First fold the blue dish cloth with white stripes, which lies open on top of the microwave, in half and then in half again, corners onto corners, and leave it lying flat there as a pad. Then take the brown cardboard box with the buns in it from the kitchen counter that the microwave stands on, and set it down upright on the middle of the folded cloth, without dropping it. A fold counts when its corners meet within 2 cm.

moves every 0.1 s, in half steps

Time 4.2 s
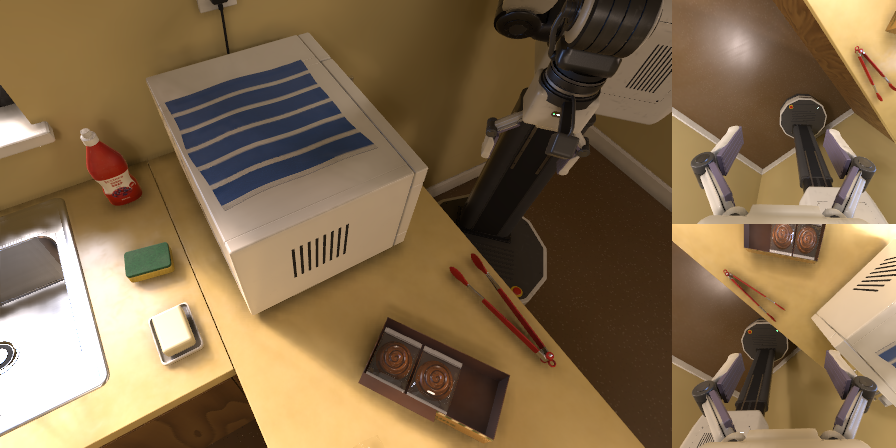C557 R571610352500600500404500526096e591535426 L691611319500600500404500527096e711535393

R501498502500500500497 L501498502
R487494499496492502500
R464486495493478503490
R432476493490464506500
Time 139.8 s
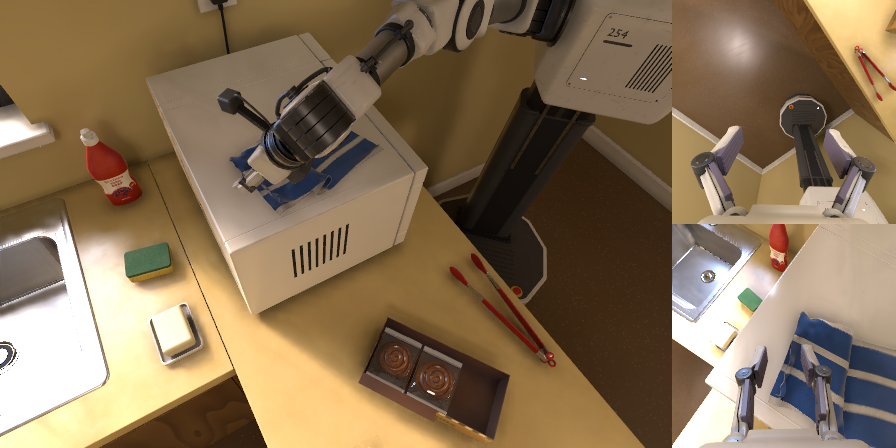C557 R470629357451582530544494590043e545585404 L691611319500600500404500527096e711535393

hold
R504500505
hold
hold
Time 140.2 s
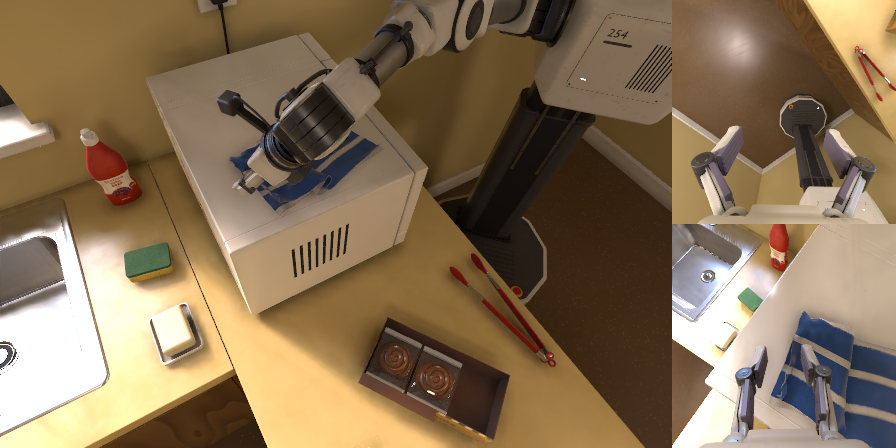C557 R469630357451582530544494590043e545585404 L691611319500600500404500527096e711535393

R507510506
R506524504
R506528504
R503522503
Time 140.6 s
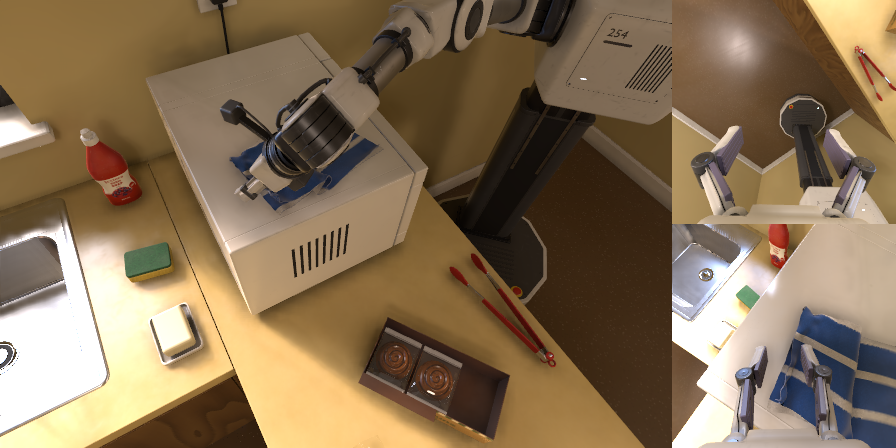C557 R470634357451582530544494590043e545585404 L691611319500600500404500527096e711535393

R504516505
R507512506500500500488
R507504508
R509506511500500500479
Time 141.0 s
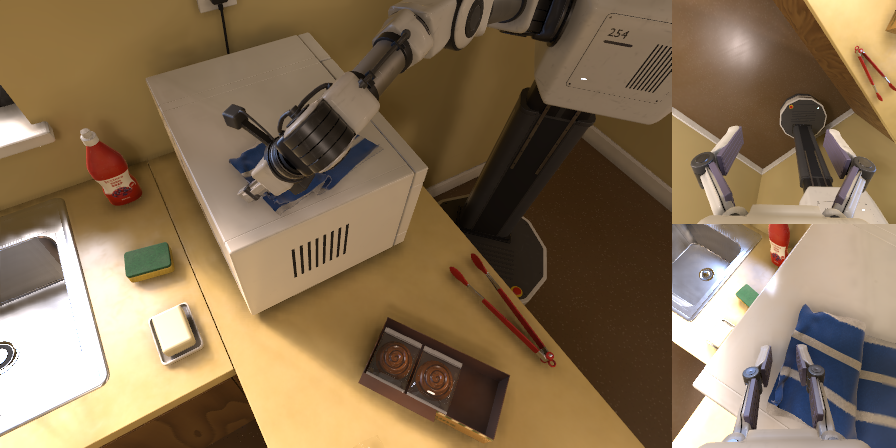C557 R470636357450582529544495590031e544585405 L691611319500600500404500527096e711535393

R509506516
R509506518502500499488
R508506519
R507506517501500497494
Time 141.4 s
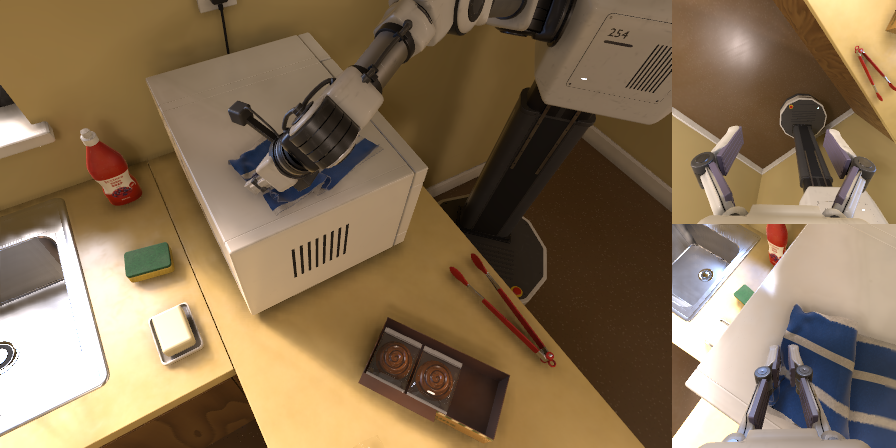C557 R471636360450581529544495590008e544580407 L691611319500600500404500527096e711535393

R506506515501500497495
R505506513
R505504513
R506498510
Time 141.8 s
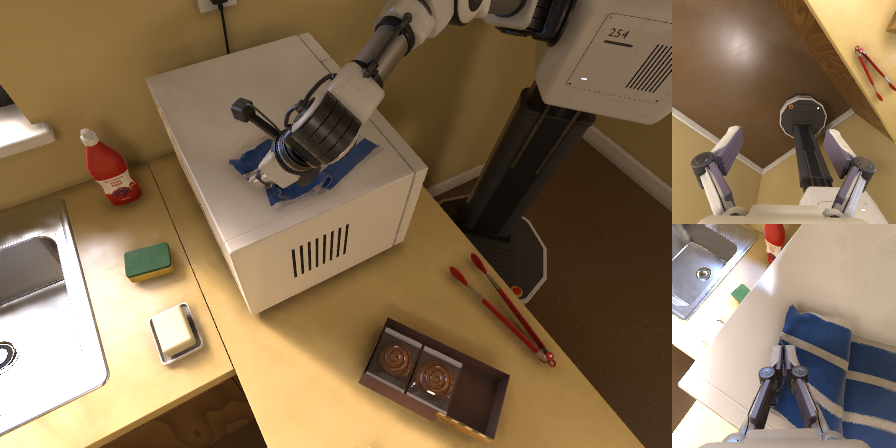C557 R472636361450581529544494590003e544578409 L691611319500600500404500527096e711535393

R517486506494502502500
R529472503487502505500
R542458509482500509500
R547452520480498510500
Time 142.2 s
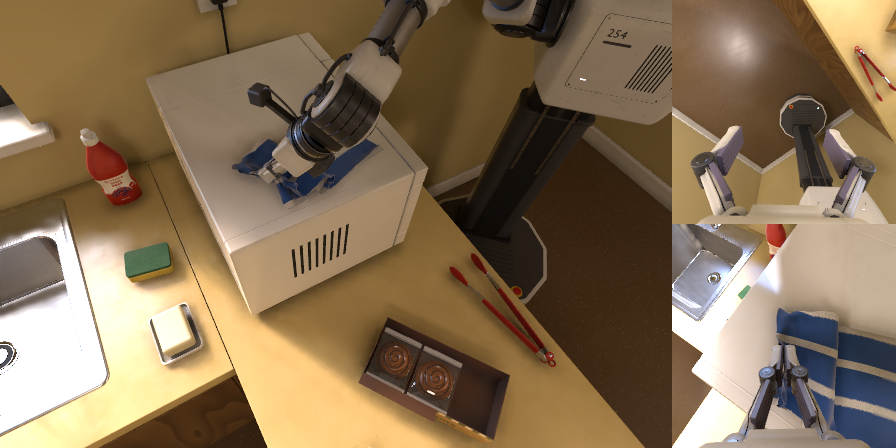C557 R478631362446581522544505590003e546568415 L690611319500600501404500527096e711535393

R543458526481496508500
R532470526484498504500
R517484515
R507494506498500501500
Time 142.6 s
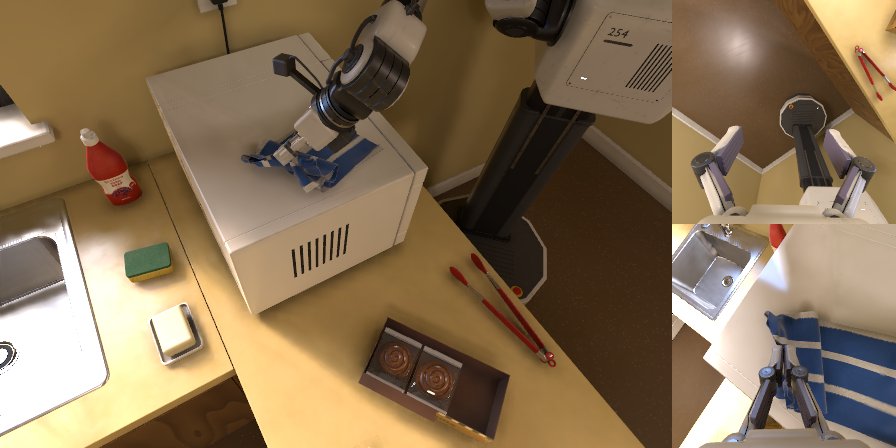C557 R483626366443581514542514590003e547557426 L691611319500600500404500527096e711535393

hold
hold
hold
hold
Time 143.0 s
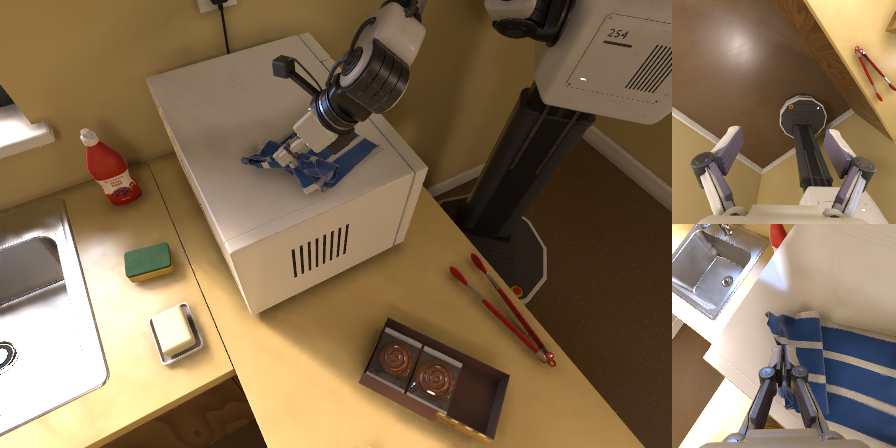C557 R483626366443581514542514590003e547556426 L691611319500600500404500527096e711535393

hold
hold
hold
hold
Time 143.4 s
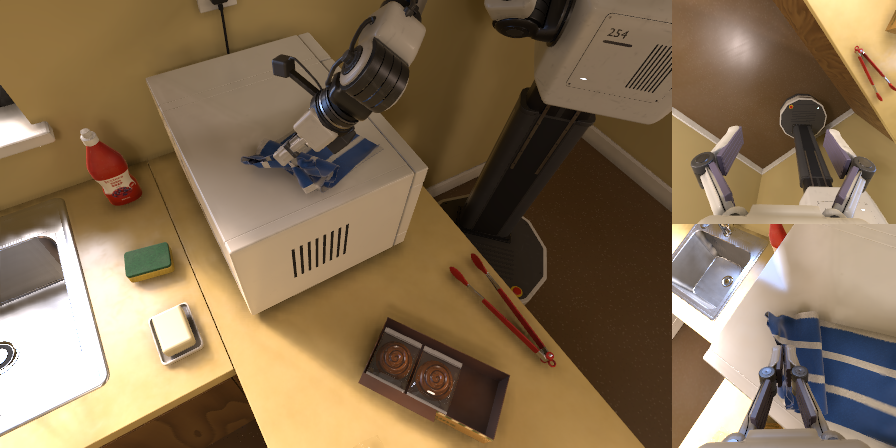C557 R483626366443581514542514590003e547557426 L691611319500600500404500527096e711535393

hold
R518494517496500502500
R532492530491500504500
R543490541489498505500
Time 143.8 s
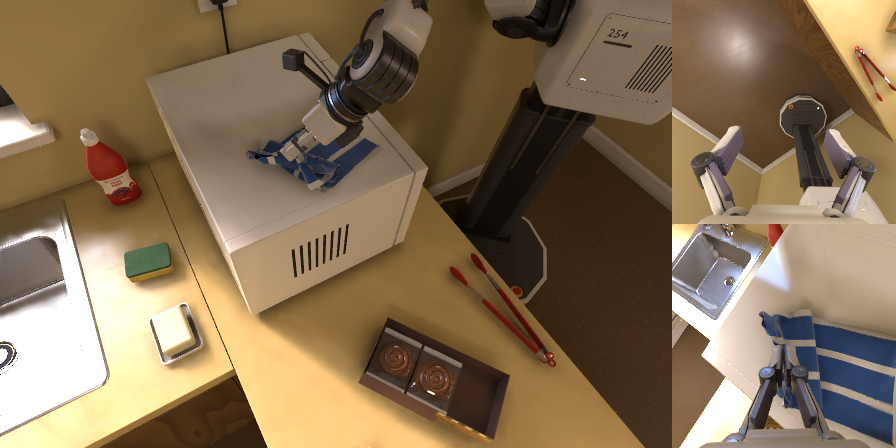C557 R486625369442580511542518589003e547553431 L691611319500600501404500527096e711535393

R547490546489498505500
R546496544489498505500
R546504544491498504500
R545510542494498502500
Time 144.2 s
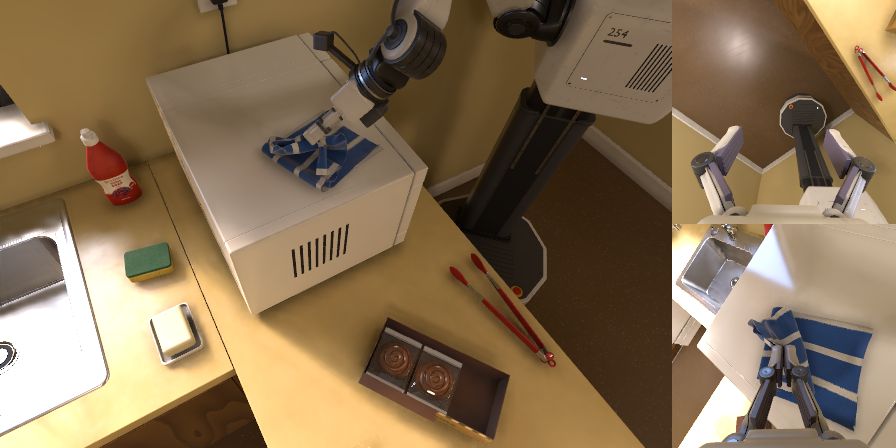C557 R496625378439579503539526588003e546547444 L691611319500600500404500527096e711535393

R543512543496498502500
R539512538496500502500
R533508532496500502500
R521504520
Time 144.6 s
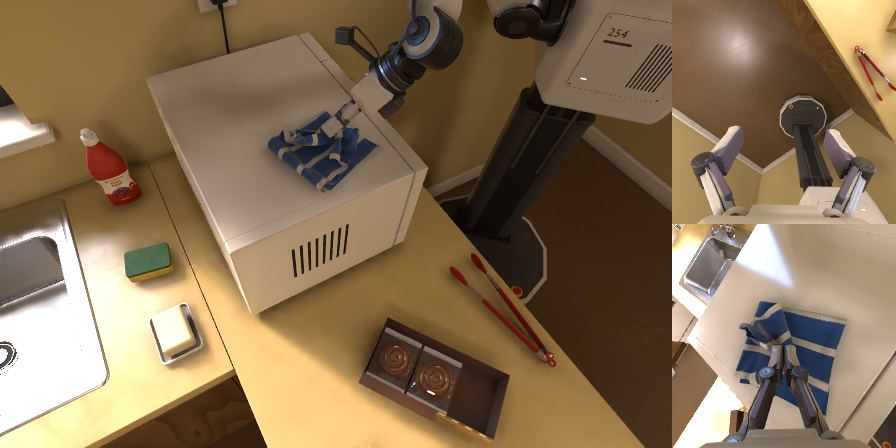C557 R502627385437578501538529588003e545546453 L691611319500600500404500527096e711535393

hold
hold
hold
hold
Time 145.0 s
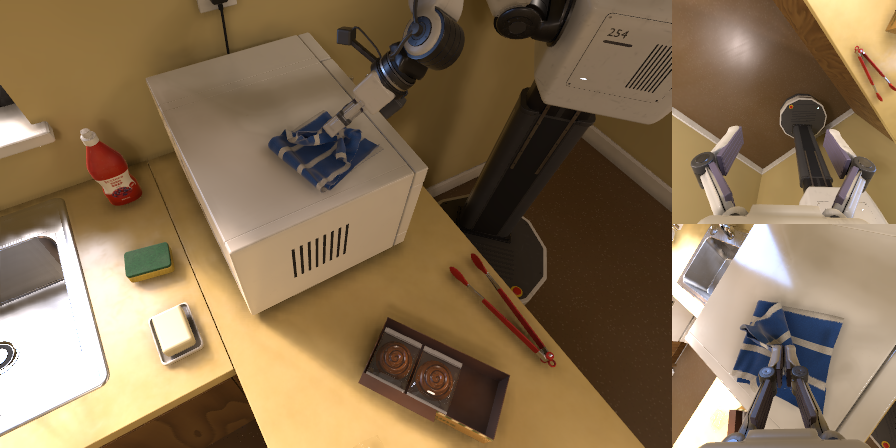C557 R503628385438578501538529588003e545546453 L691611319500600500404500527096e711535393

hold
hold
hold
hold
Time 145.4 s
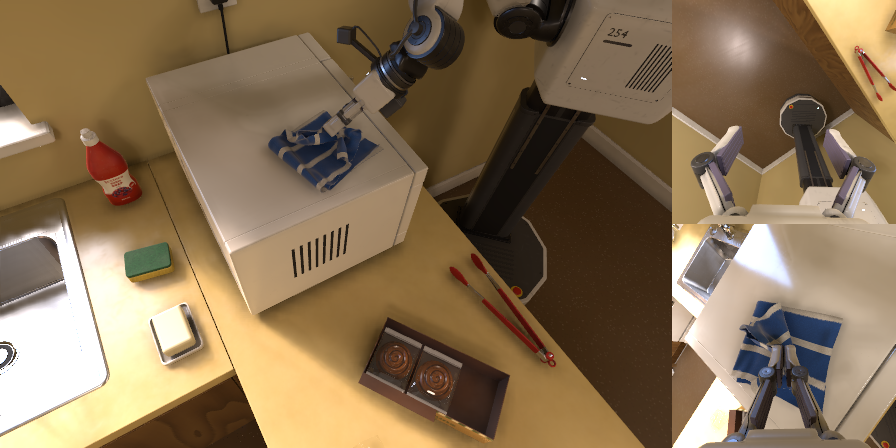C557 R503628386438578501538529588003e545546454 L691611319500600500404500527096e711535393

R506498504497514499500
R509498507495530498500
R511498506493538499500
R512500508493538499500
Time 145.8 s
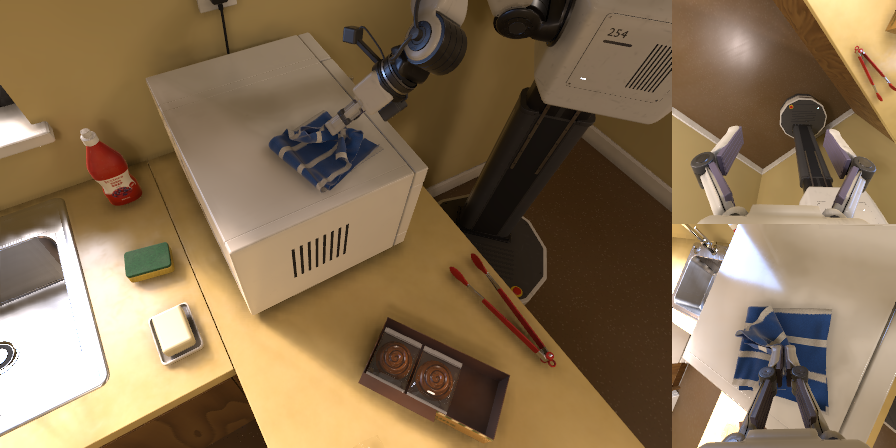C557 R504628386440579510555532577003e547545449 L691611319500600500404500527096e711535393

R512502508495538498500
R511502511494538496500
R513504510494538496500
R513504512494538496500
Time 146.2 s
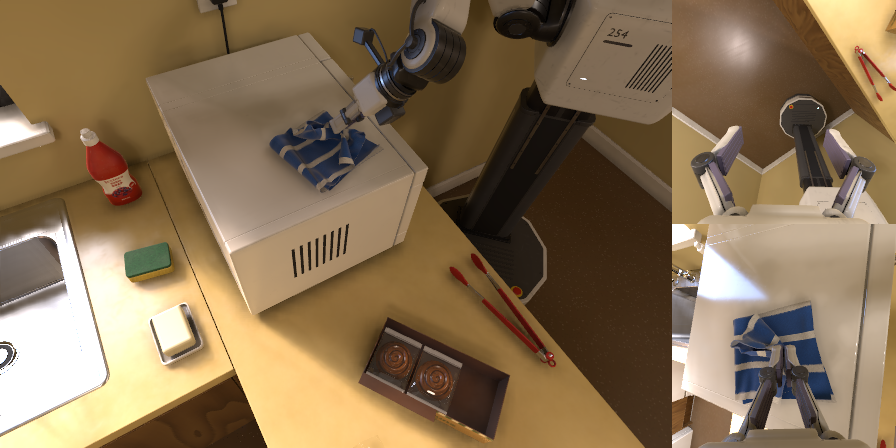C557 R506629388447581523575533558003e549545444 L691611319500600500404500527096e711535393

R513504510494536496500
R512504508494530496500
R509502507497518497500
hold
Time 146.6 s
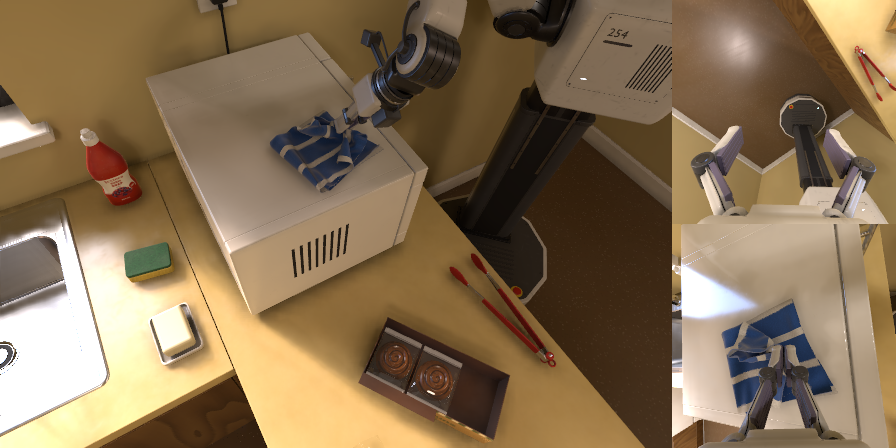C557 R507630389453583529584532543003e549546441 L691611319500600500404500527096e711535393

R503498503500502500500
hold
hold
hold
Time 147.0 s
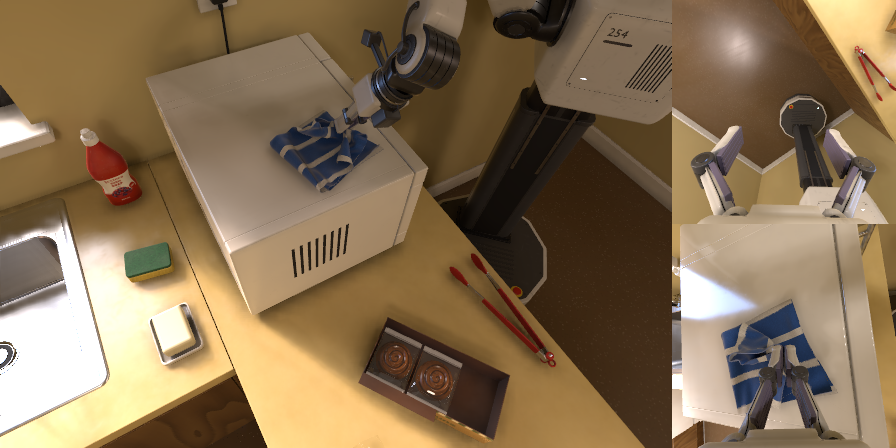C557 R507630389453583529585532542003e549546441 L691611319500600500404500527096e711535393

R504506505
R505514507
R507520506
R507518506
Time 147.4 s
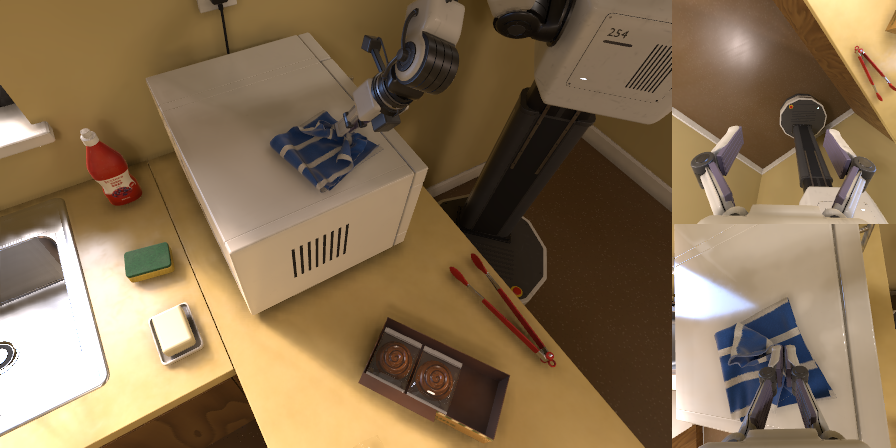C557 R508633390453583529584532543003e549547441 L691611319500600500404500527096e711535393

hold
hold
R503498503
hold
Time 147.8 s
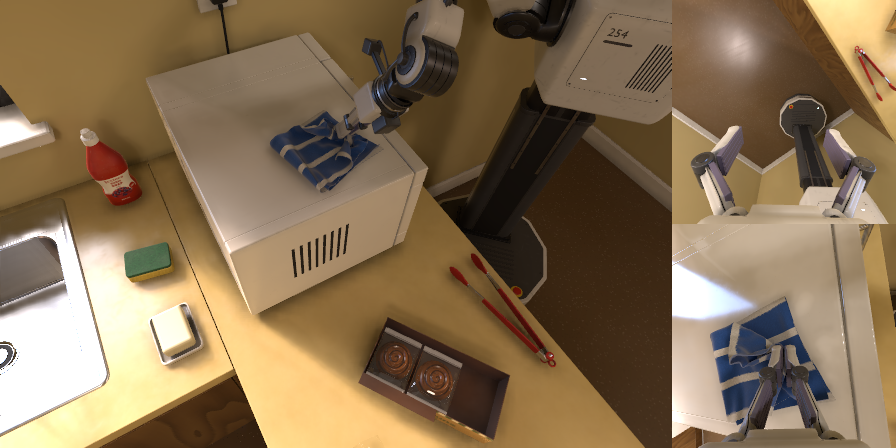C557 R508634390453583529584532543003e548547441 L691611319500600500404500527096e711535393

hold
R507498506500496500511
R512496508501492497517
R515488511502494495500
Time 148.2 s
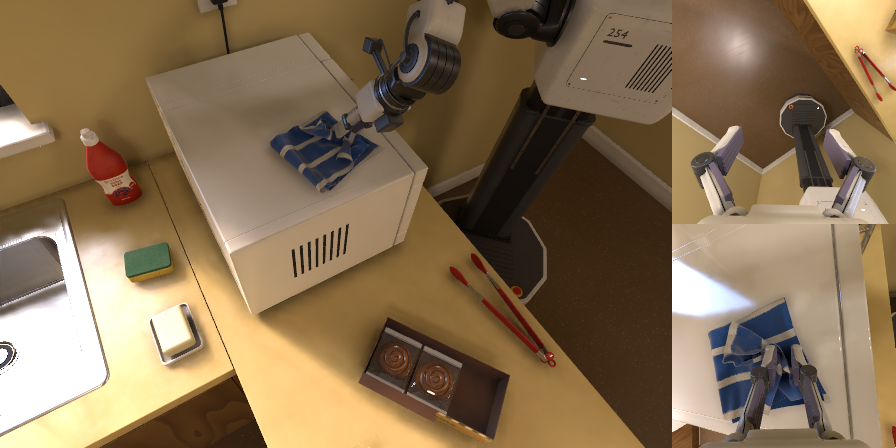C557 R509634391453584528583531546020e548547442 L691611319500600500404500527096e711535393

R515482511502498495508
R516474513503500492500
R518466512506500489503
R517454510509500485500
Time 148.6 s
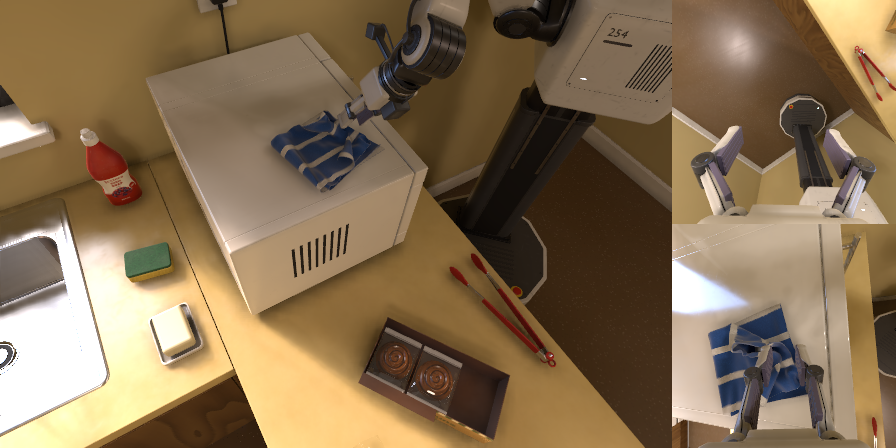C557 R512629393459586531585524547030e549545445 L691611319500600500404500527096e711535393

R515450509509500485500
R511462506
R506484504503502497500
R503498503
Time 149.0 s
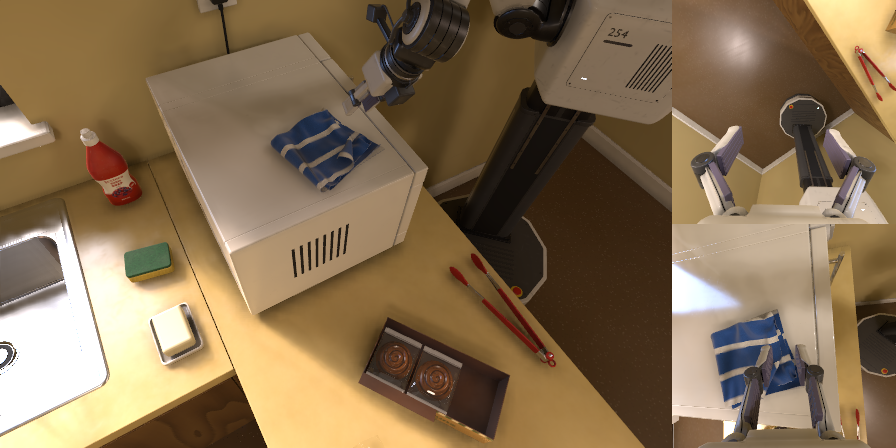C557 R514623394464587534586518547030e551543446 L691611319500600500404500527096e711535393

hold
hold
hold
R507502497492488490500
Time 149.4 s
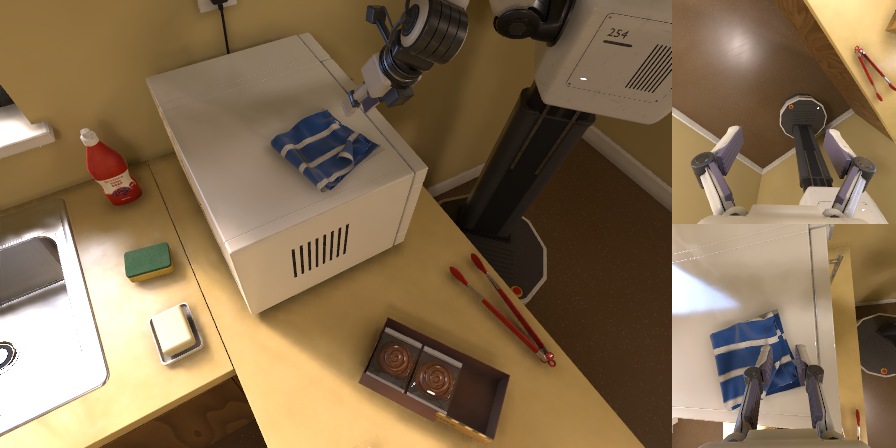C557 R514623394464587534586517548030e551543446 L691611319500600500404500527096e711535393

R512508493485476480497
R513512490482468473500
R515514489480466472500
R514516488479466470500
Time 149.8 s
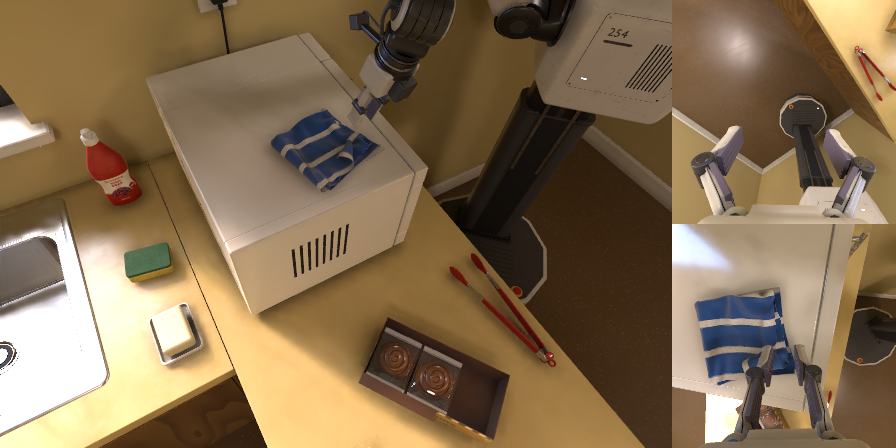C557 R516626392474595517577509563027e546544454 L691611319500600500404500527096e711535393

R513516488480470472500
R513524488487478479500
R513532490494488490500
R511532491
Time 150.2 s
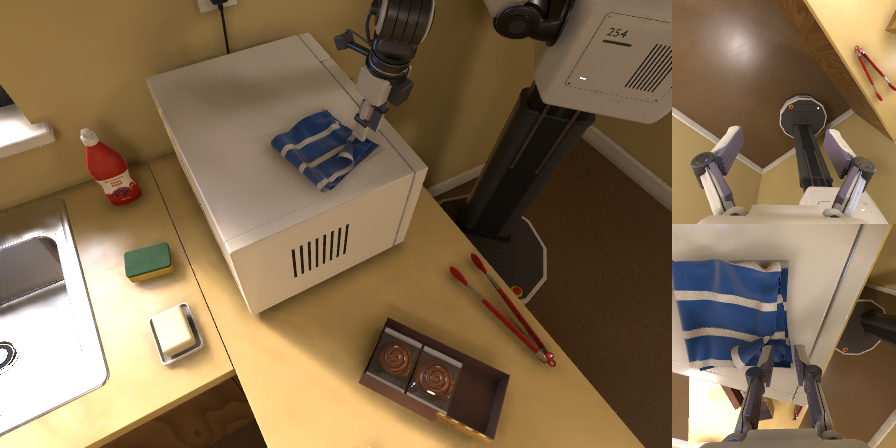C557 R518632389487599505567505574027e540549458 L691611319500600500404500527096e711535393

R509524494
R504518500
R503516503498500501493
R501510502
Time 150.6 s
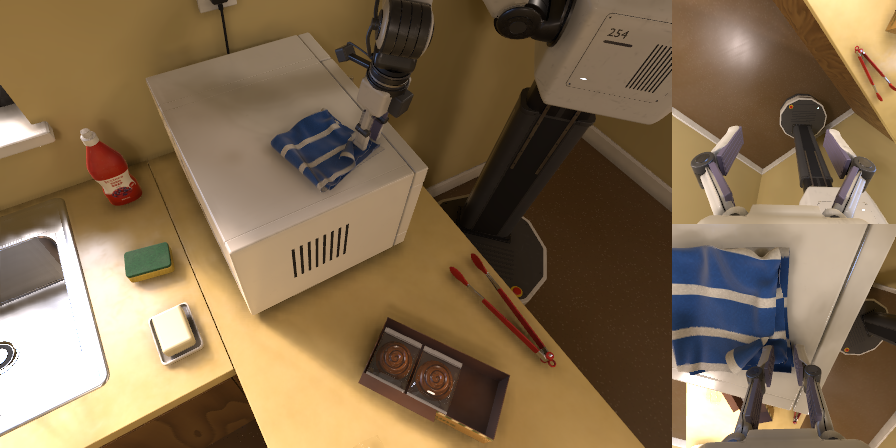C557 R518636388487599504567505574020e539550457 L691611319500600500404500527096e711535393

R500504500500500500488
R498500496
R498500496500500500495
R498500496
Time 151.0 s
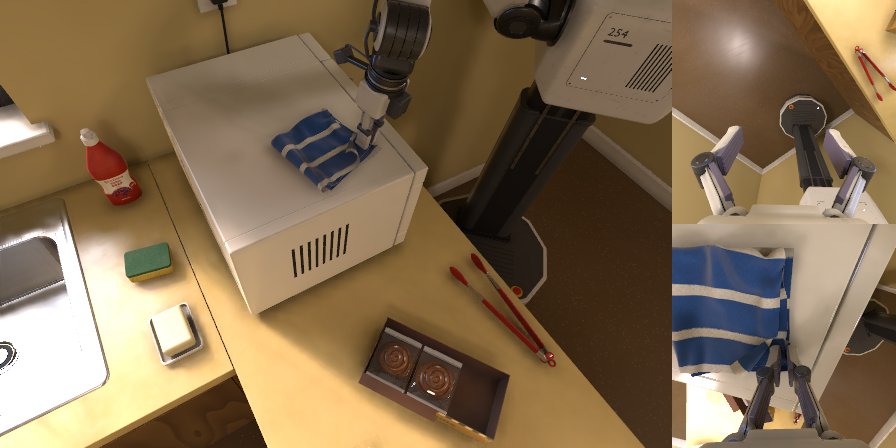C557 R518636387487599504567505574008e539550456 L691611319500600500404500527096e711535393

R497500497500500500495
R497500497
R497500499
R500496500
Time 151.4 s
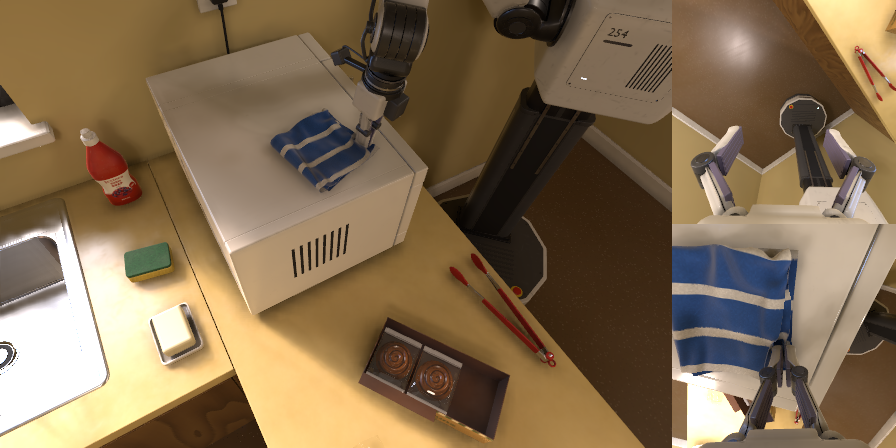C557 R517636386488599505567505574002e539550455 L691611319500600500404500527096e711535393

R503494501
R511490500498500505500
R517486500495500509500
R523488499493500516500
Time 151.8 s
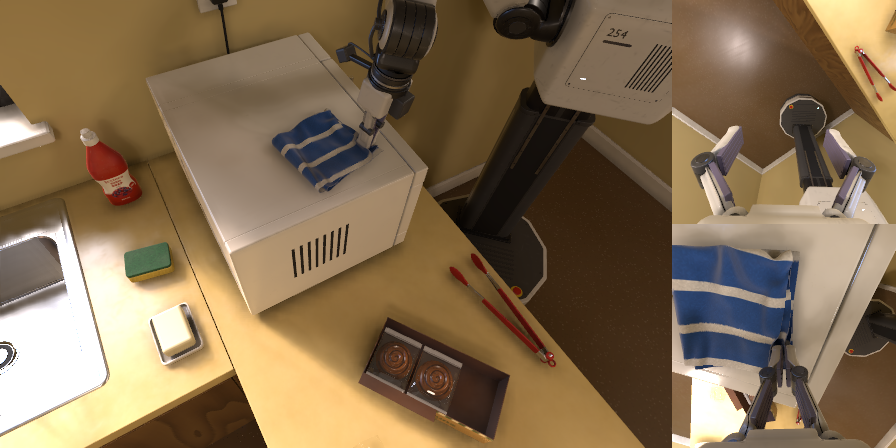C557 R518635386483599502567510574002e541549455 L691611319500600500404500527096e711535393

R523492499490502519500
R517496500493502514500
hold
hold
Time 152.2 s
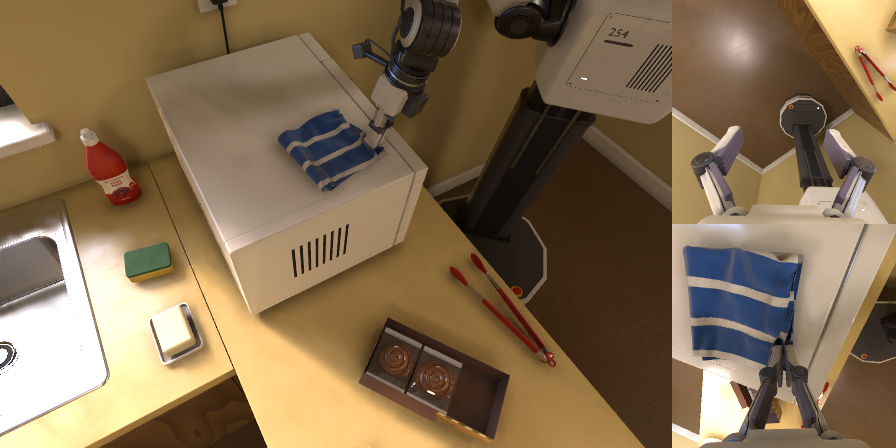C557 R521634385475597499566517573002e544546456 L691611319500600500404500527096e711535393

hold
hold
hold
hold
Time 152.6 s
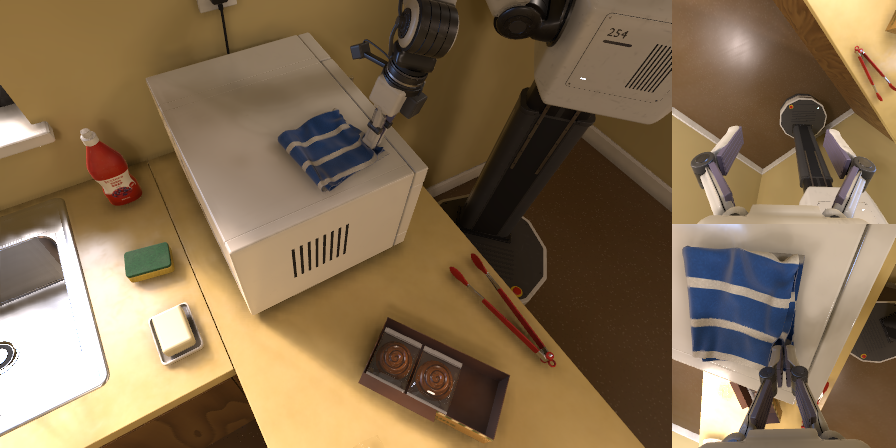C557 R521634385476597499566517573002e544546456 L691611319500600500404500527096e711535393

hold
hold
hold
hold
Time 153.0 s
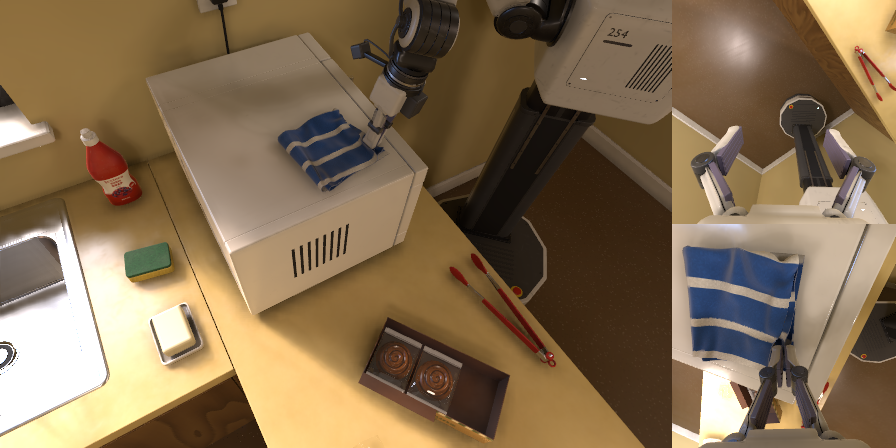C557 R521634385476597499566517573002e544546456 L691611319500600500404500527096e711535393

hold
hold
hold
hold
